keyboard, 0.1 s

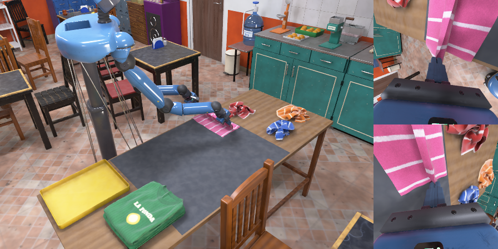R 256 1099 1643, 46 80 38, 62 -59 52, 2. L 39 1092 1883, 46 80 38, -62 59 -52, 2. Base. Camera 1981, -2 56 83, 100 3 0

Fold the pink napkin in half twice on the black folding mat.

R> a6 f7 s4 k1 j1 L> a5 f8 s5 k1 j1 x2
